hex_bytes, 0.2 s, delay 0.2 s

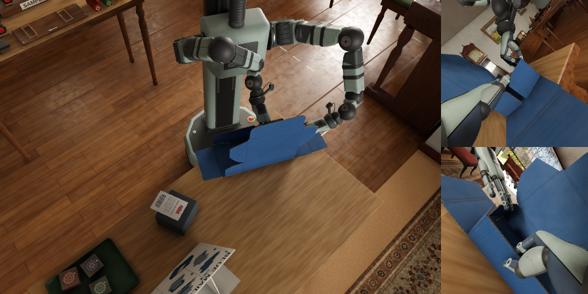R 194 1185 863, 3 100 -8, 34 -9 -94, 0, tips 13 31 104, 17 40 105, 3 40 105, -10 40 102. L 367 1210 831, -33 94 -11, 90 35 28, 25, tips 46 -87 63, 23 -120 81, 3 -129 85, -15 -121 83. Base. Camera 2017, 1 84 54, 100 -1 0

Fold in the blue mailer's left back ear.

800800800800800800FFF80080080080080080080080080080080080084780B830800800800B0280080080080080080080080080080D7F7800800800800
